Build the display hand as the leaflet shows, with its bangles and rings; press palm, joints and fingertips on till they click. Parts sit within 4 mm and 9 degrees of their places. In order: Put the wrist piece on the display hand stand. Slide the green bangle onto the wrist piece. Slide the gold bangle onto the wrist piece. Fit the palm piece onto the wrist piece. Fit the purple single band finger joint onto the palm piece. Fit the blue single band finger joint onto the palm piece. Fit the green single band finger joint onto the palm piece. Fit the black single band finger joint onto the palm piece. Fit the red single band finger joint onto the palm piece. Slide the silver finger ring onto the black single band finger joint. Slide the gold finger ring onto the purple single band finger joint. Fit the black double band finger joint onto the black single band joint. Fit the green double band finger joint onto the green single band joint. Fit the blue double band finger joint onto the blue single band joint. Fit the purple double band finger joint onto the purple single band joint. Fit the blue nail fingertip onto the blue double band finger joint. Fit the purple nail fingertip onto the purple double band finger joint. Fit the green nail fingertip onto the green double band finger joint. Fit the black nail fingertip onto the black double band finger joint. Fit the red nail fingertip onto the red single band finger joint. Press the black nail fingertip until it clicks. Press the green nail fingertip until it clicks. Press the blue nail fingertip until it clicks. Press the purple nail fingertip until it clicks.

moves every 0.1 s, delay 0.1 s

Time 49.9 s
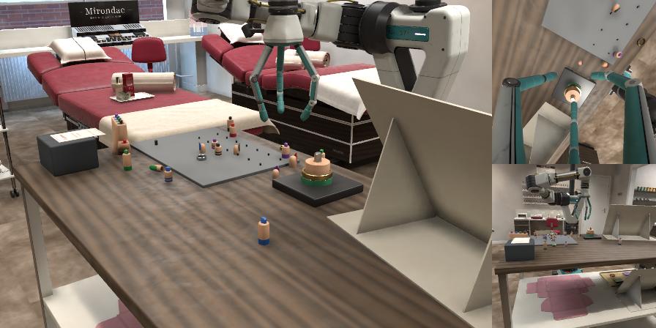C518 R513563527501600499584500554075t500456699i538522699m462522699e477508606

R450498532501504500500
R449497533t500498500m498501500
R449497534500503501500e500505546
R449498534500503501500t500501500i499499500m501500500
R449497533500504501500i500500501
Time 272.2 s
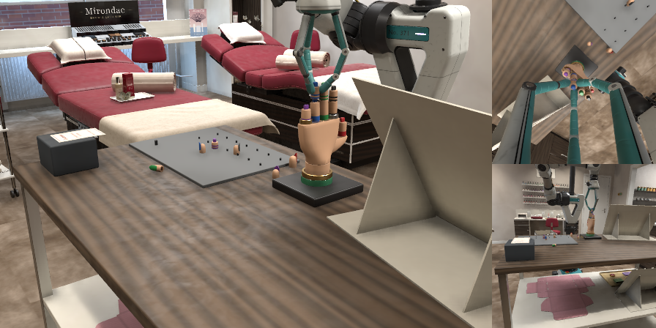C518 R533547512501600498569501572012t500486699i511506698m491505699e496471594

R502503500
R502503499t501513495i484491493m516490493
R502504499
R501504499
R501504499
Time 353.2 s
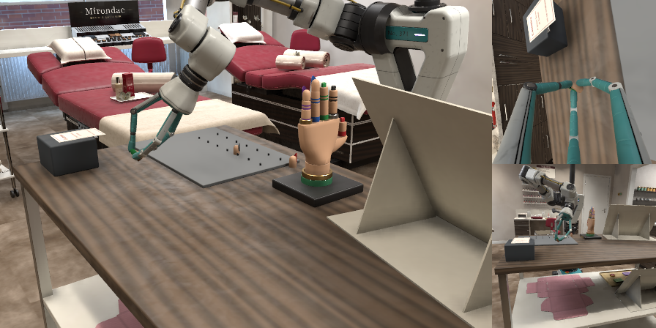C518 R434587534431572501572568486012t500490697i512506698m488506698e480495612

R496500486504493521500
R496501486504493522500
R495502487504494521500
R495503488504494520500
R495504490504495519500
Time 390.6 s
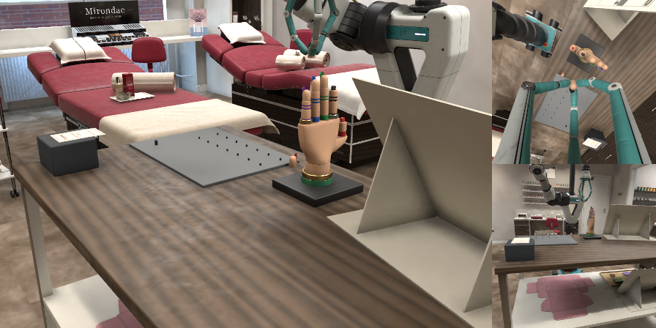C518 R534530529497600501421498439011t500486698i510505698m491505698e490477601

R515496484500494500500m514490494
R519499481
R521504479
R517512481e505501482
R511519487
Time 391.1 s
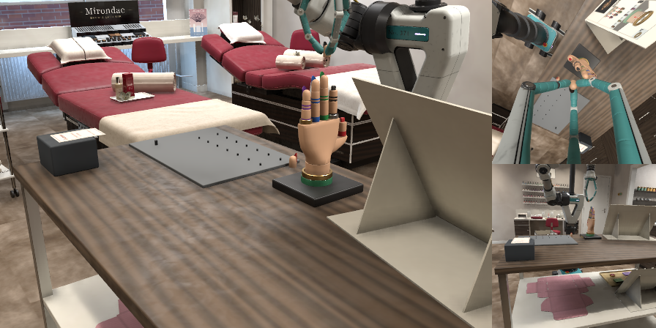C518 R541530521497600501426499433011t500486698i510505698m491505698e494476591

R506522494
R503522498
R502518500
R501514500
R502510501500499500500
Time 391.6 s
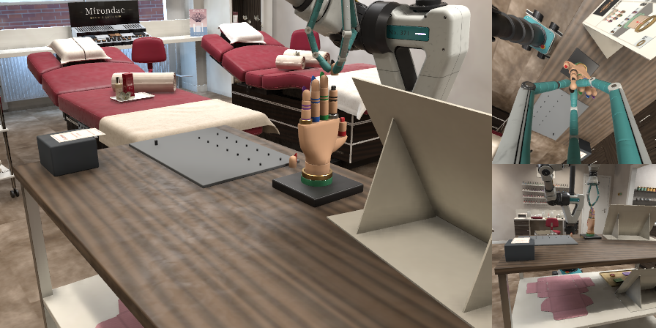C518 R543540519497600501425499433011t500486698i510505698m491505698e492479589

R502506500
R502503500
hold
hold
hold
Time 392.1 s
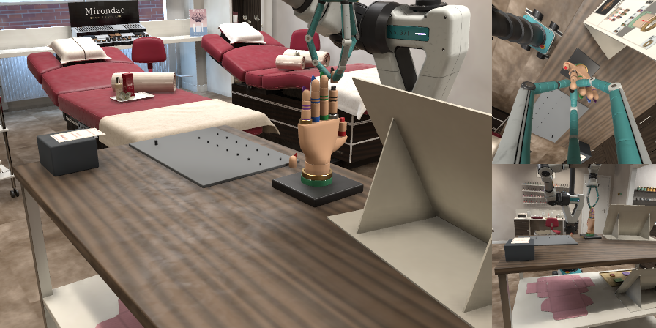C518 R543542519497600501426499433011t500486698i510505698m491505698e492480589

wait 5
R501499499500501500500
R501500499
R501500499499502500500
R501501499499503501500
hold
hold
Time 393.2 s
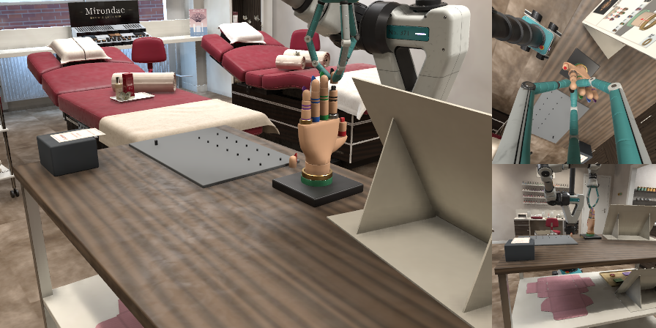C518 R542543519497600500424498435011t500486698i510505698m491505698e492480589

R501500500500501500500
R501501500
hold
R502501500
R502501500
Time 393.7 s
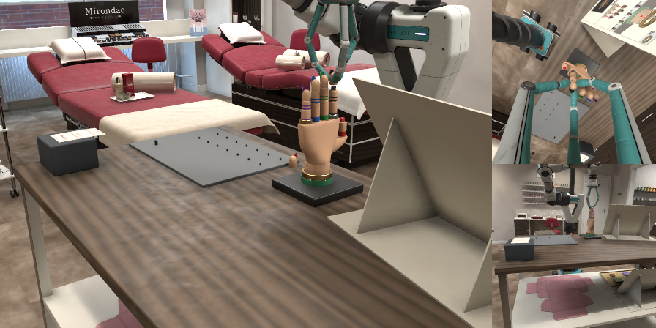C518 R542543519497600500423498436011t500486698i510505698m491505698e492480589

R502502500
R502502500
R502503500
R502503500t501512496i486488493m513490493e499500502
R502503500
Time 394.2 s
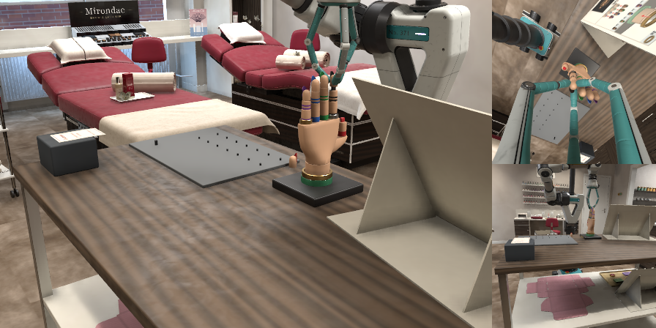C518 R542544519497600500423498436011t500486698i510505698m491505698e491481589

R502503500
R501504500
R501505499
R501505499t501512497i486490494m512491495
R502505499
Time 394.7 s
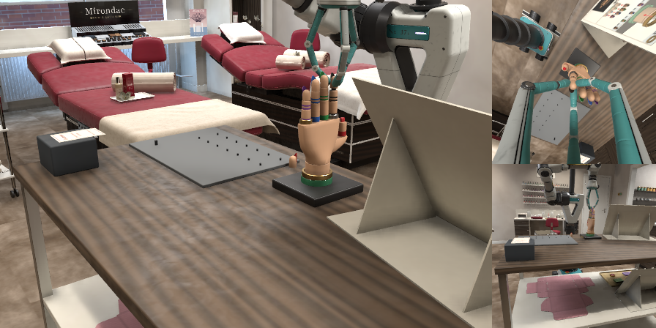C518 R542545519497600500423498436011t500486698i510504697m491504697e491481589

R502505499
R502505499t501513496m512492495
R502505500
R502505500
hold
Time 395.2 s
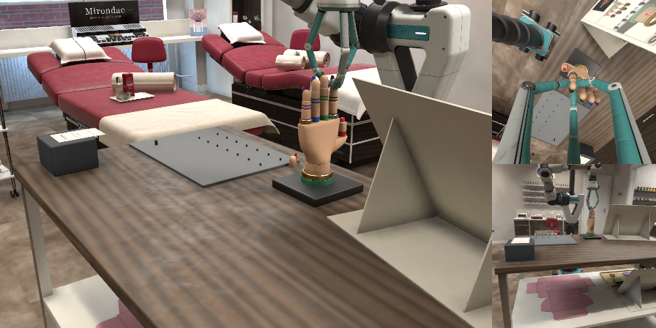C518 R543546519497600500423498436011t500486698i510504697m491504697e491481589

hold
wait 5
R501502500500501500500
R501501500500502500500
R501500500
R501499500500502500500
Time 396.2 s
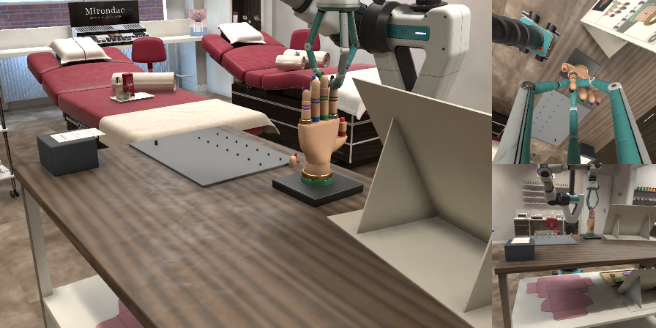C518 R542546519497600500422498437011t500486698i510504698m491504697e491481589

R501497500500503500500
R501497500
R501497500500502501500t501513495m511492495
hold
hold
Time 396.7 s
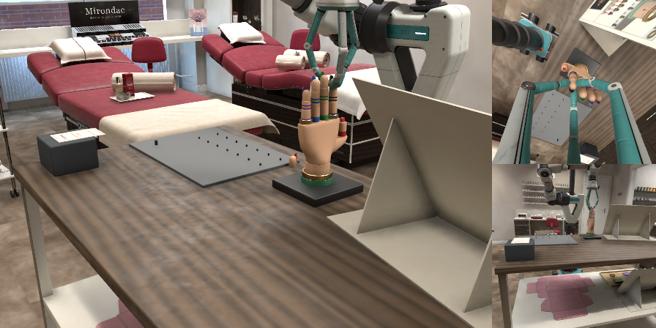C518 R542546519497600500420498440011t500486698i510505698m491505697e491481589

R502497500500500500500i485489493
hold
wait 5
R501499500
R501500500
R501501500
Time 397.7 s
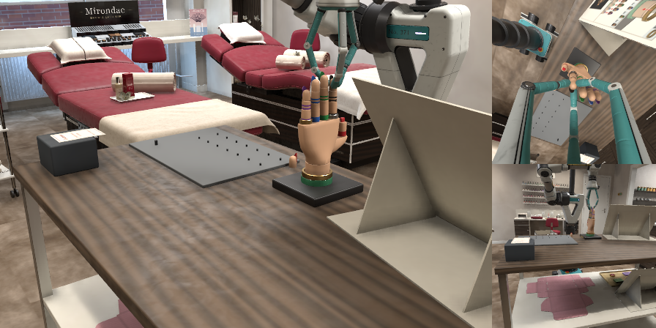C518 R542546519497600500420498440011t500486698i510505698m491505697e491481589

R502502500t501513496m510491496
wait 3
R501501499
R501500499t501510497i489491495m508494497
Rt500503499i496497499m503498499
R502500500t500499500i501500500m499500500
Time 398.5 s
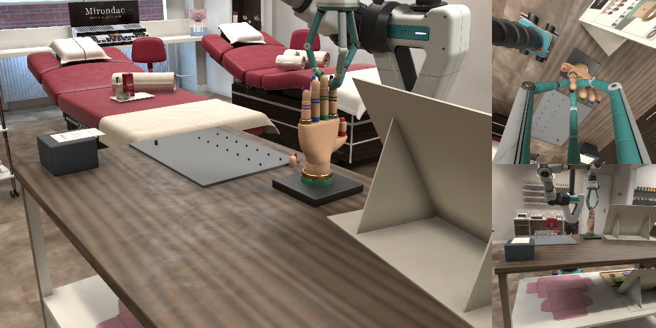C518 R542546519497600500420498440011t500485698i510505698m491504698e491481589

Rt500499500i501501500m499501500
R503500500t500499500i501501500m499501500
hold
Rt500498500i502501500m498501500
Rm498501500
R503499501
R503498501t500497501i505503501m495503501
R502497500i505503501m494504501
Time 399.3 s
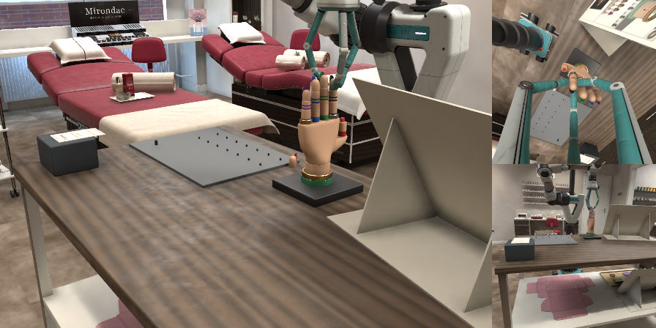C518 R543546519497600500420498440019t500482698i513507698m487507698e491481589

Rt500497501i505503501
hold
R502499500
Rt500499500
Rm499501500
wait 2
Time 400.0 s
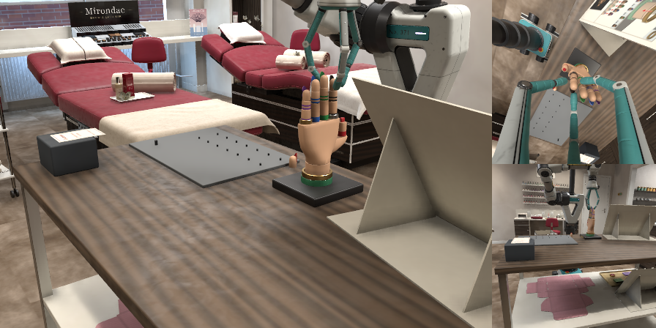C518 R543546519497600500420498440032t500478699i519510699m481511699e491481589

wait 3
R502495500
R501490500
R501482499
R501477499e505490504
R501476500500501500500
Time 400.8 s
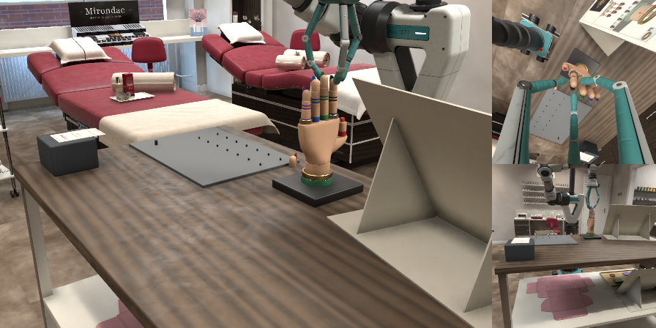C518 R542541519497600500420498440032t500478699i519510699m481511699e492479589

R501477501500503500500
R499480504500507500500
R497484508500511500500
R494491516500517500500
R490497523500522500500
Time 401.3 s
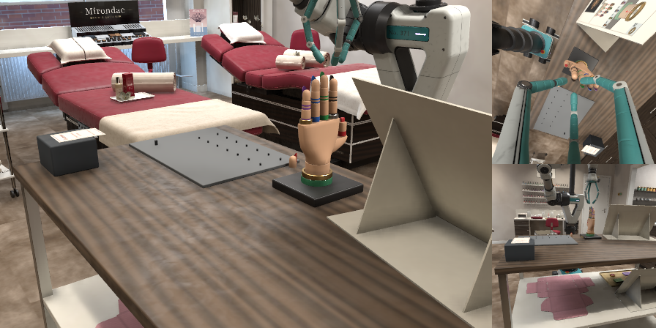C518 R541533522497600500413498450032t500478699i519510699m481511699e493475593

R487504530500526500500e491500535
R485509534500529500500
R485515535500531500500
R486519533500532499500t500499500i501501500e490507540
R487524530500532499500
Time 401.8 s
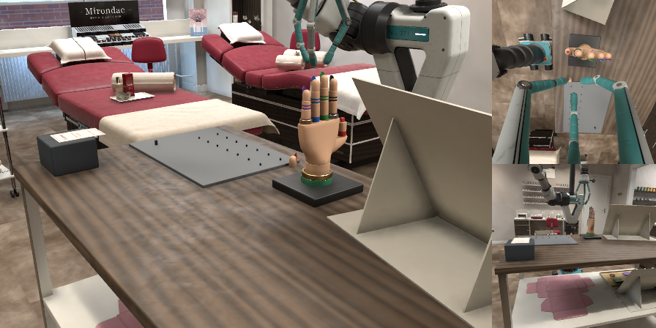C518 R534538536498600501400498493032t500477699i519511699m481511699e489476610

R488528527501532499500
R490532524501532500500
R491534520500532500500e494512527
R493536517500531500500
R494537514500531500500
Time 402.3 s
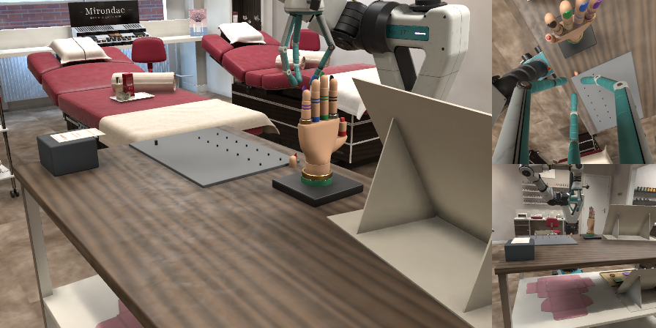C518 R529552546500600501409499541033t500477699i520511699m481511699e486480623

R495539510500531500500
R496540508499532500500m499500500e495512511
R497541506499532500500
R498541506499532500500
R498539505500530500500
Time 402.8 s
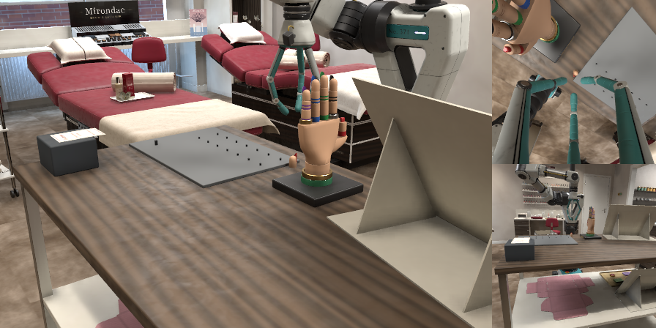C518 R526571550501600501439500579034t500477699i520511699m480511699e483485626

R499535504500527500500e497509501
R501528502500522501500
R502522501500517501500
R501518500499511501500
R501517500500507500500
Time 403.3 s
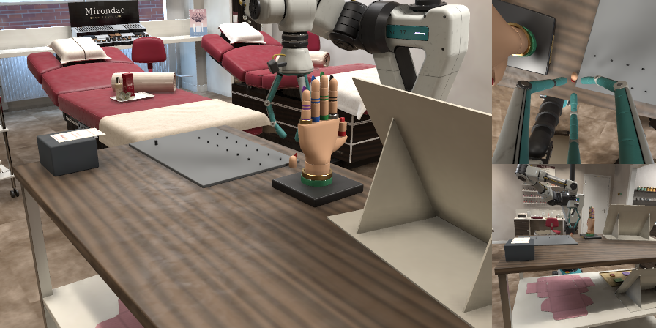C518 R526584551500600500468500595034t500477699i520511699m480511699e482488624

R501519501
R501521501500501500500
R501522501
R501521501
R501517500
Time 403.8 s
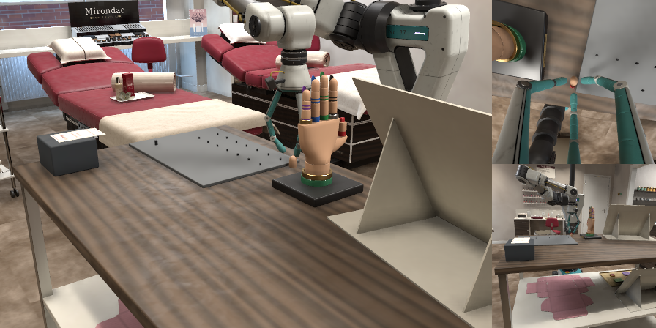C518 R526593551501600500471500596034t500477699i520511699m480511699e480493622

R502514499e498505498
R502509499
R502506500
hold
R501501500
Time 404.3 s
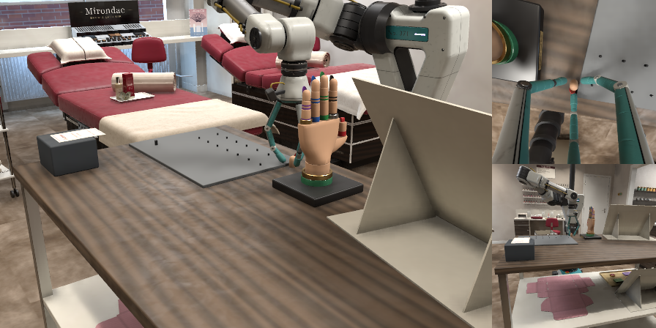C518 R526598551501600500471500596034t500477699i520511699m480511699e480494620

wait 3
Ri501501501
hold
hold
Ri502501501
hold
Rt500502500i499499500m501500500
R502500499t500502499i497498499m503499499
Rt500507498i491495498m509495498
Rt500512496i484491495m515491495
Rt500514496i483490494m517490494
Rt500495502i507504502m494503502
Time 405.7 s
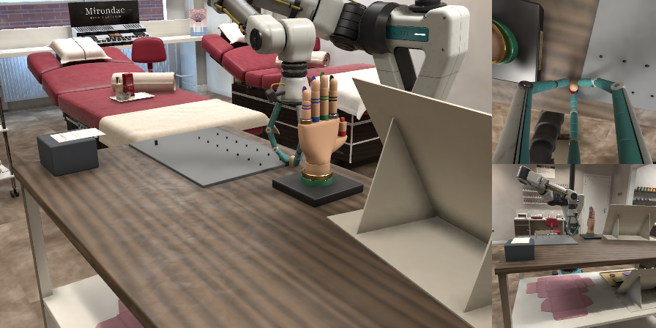C518 R526598551501600500471500596014t500485697i511506697m489507697e480494620

Rt500495502i504502502m496502502
Rt500502500i496497500m504497500
Rt500511497i486491495m514492495
Rt500513496i483490494m517490494
hold
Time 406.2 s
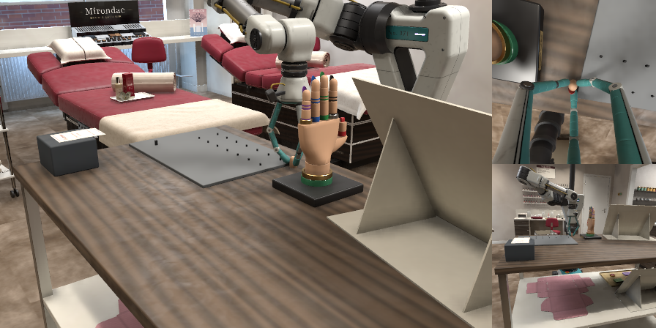C518 R526598551501600500471500596014t500484698i510506698m489506698e480494620

Rm513492495
Rt500511497
Rt500511496m514492494
hold
hold
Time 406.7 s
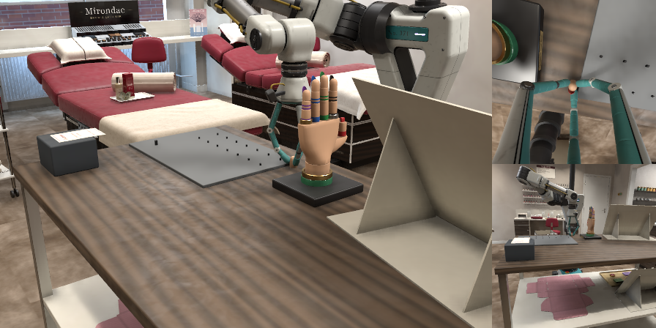C518 R526598551501600500471500596013t500485698i510506698m490506698e480494620

hold
Ri486491494m513490494
hold
hold
hold
hold
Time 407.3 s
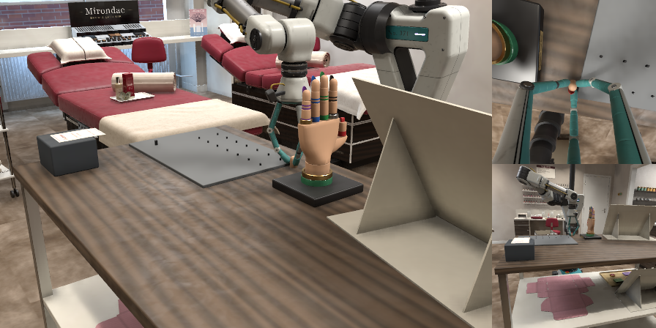C518 R526598551501600500471500596013t500484698i509505698m489506698e480494620

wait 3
R502495499
R502491499
R502487499500499500500
R502485500500498500500
R502485500500494500500
R502485500500489500500
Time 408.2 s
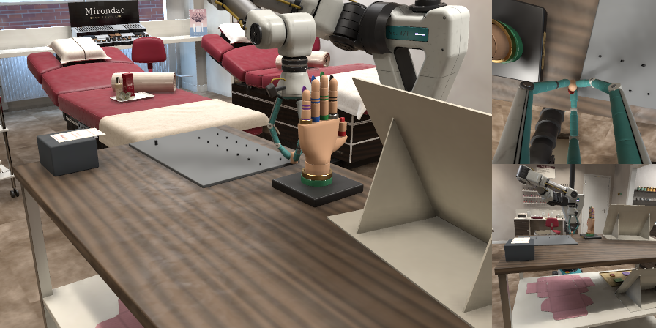C518 R526594551501600500469500595013t500484698i509505698m489506698e480492622

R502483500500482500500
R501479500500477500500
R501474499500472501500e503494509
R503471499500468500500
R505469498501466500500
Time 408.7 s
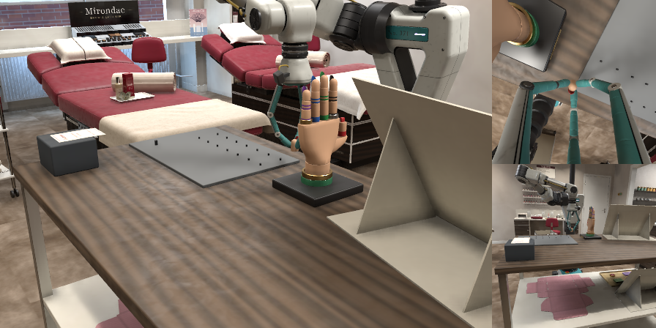C518 R526585551500600500440500580013t500484698i509505698m489506698e481490624

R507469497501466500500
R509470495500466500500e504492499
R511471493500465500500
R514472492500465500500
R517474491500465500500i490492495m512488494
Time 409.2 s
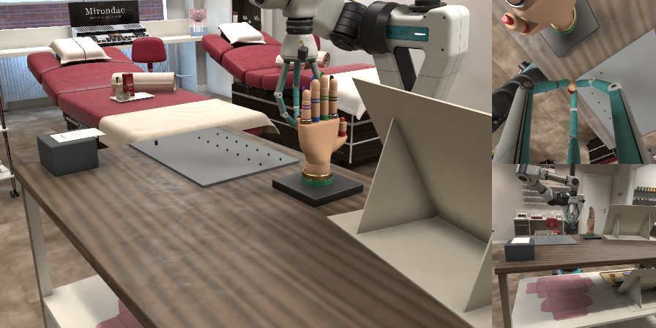C518 R529572549500600500408500538005t500486697i504502695m493506697e483486623

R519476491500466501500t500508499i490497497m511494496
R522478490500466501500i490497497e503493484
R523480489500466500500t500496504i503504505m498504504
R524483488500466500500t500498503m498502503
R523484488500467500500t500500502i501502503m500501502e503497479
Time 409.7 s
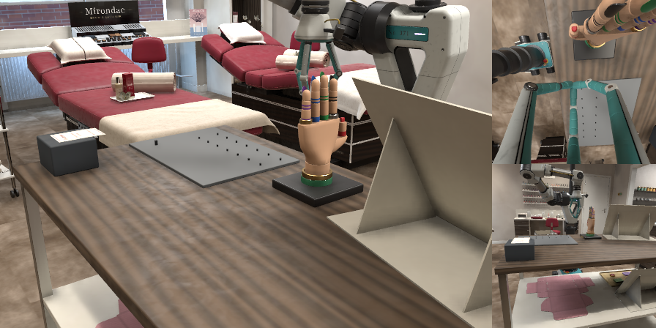C518 R537562545499600500401499486002t500490699i504501698m493503698e484483614

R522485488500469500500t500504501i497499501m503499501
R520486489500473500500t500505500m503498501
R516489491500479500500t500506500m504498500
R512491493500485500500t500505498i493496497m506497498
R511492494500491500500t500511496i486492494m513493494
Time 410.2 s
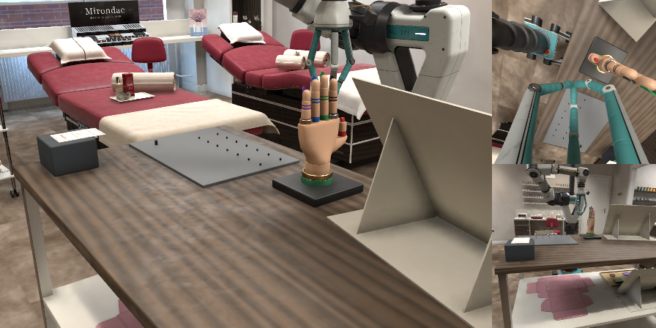C518 R545556541499600500416499446000t500494700i505503701m494503700e486482605

R516488487500495500500t500516493i479488489m520488490e508491485
R521484478t500516493i478487489m521488490
R517484470
R507489467t500515494
R497498470
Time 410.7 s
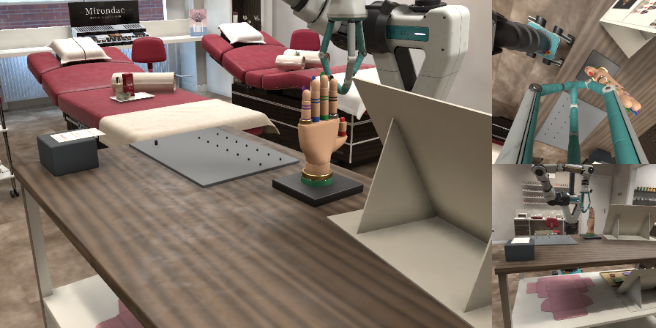C518 R552551532499600500419499441000t500496699i504503700m495503700e491478594

R492505474
R493512482
R496516489e498507494
R500517495
R501514498
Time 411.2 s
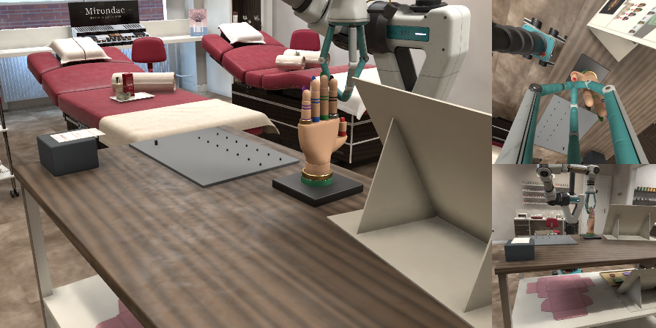C518 R549555523499600500419500441000t500496699i504503700m495503700e491481589

R502510500
R501507500
hold
R502501500
hold
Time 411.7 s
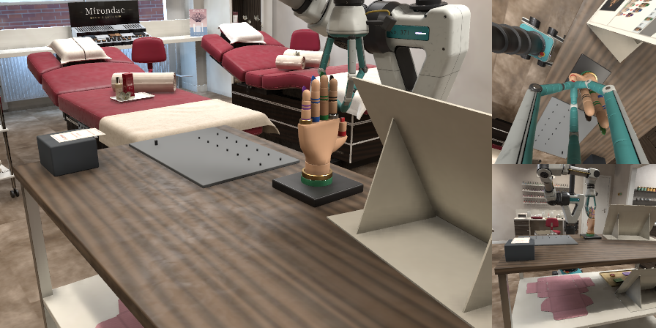C518 R549559523499600500419499441000t500496699i504503700m495503700e491482589

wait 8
R503498502
R506496504
R511492508
R515489512
R516485519
